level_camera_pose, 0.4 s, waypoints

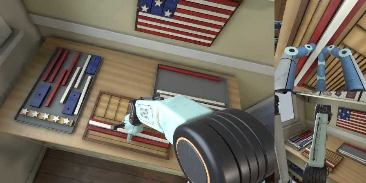R 46 767 186, -8 99 -7, 20 9 98, 10, tips 0 -20 146, 7 7 143, -6 7 143. Base. Camera 1647, 9 88 46, 99 -10 0
R512692296492599493520509598010t500500500i500500500m500500500 B500500500

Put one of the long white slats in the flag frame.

R512692296492599493520509598000t500511495i496495497m504494497
